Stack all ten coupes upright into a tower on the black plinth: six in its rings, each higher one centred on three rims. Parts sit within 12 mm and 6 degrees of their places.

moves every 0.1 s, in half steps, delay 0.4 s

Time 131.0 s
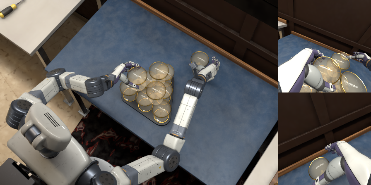C568 R558911457480560577597500525096t515487623i521606624m504606625r487607622l473601604e510907341 L481890429580560495494500400080t515501625i521405625m504408626r487411622l472409609e385915439

hold
R497512507 L501504502
R498524514 L502508503500500503500
R494538523 L502516503
R493546529 L504518502500500503500t500489501
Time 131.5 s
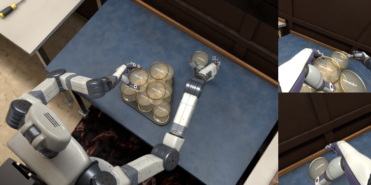C568 R558912458481560578597500524096t515487623i521606624m504606625r487607622l473601604e510907342 L482891429580560494493500400080t515501625i521405625m504408626r487411622l472409609e386915438

R492548530 L501518502500500503500
R492542527 L500514500
R497530519 L500512500
R496520512 L500508500
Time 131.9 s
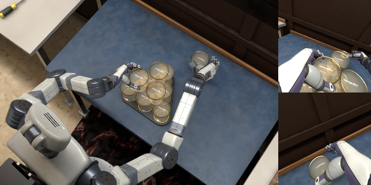C568 R558916461481560578597500524096t515487623i521606624m504606625r487607622l473601604e508907344 L482893429579561494493500400080t515501625i521405625m504408626r487411622l472409609e385915438

R499510506 L500504500
hold
hold
Rt500507502i500495502m500495500r500494500l499494503 Lt500492501i499508501
